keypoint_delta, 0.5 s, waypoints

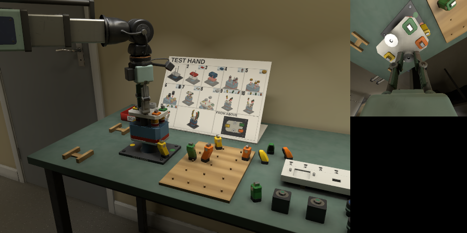R -106 288 875, 0 100 0, 44 0 -90, 26. Base. Camera 456, -1 35 94, 100 2 0

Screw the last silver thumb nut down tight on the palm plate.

R498500499533500475466500528 B500500500
